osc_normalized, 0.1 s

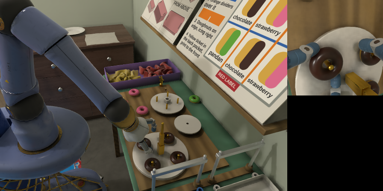R 471 17 47, 29 37 -88, 95 -18 24, 65, tips 0 -35 147, 41 24 146, -34 21 147. Base. Camera 515 -483 619, -8 80 -59, 99 10 0

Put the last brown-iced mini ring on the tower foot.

[0.000, 0.000, 0.000, 0.000, 0.000, 0.000, 0.02, 0.000, -0.017, 0.001, 0.014, 0.008, 0.000, -0.014, 0.012, 0.000, 0.000, 0.000, 0.000]
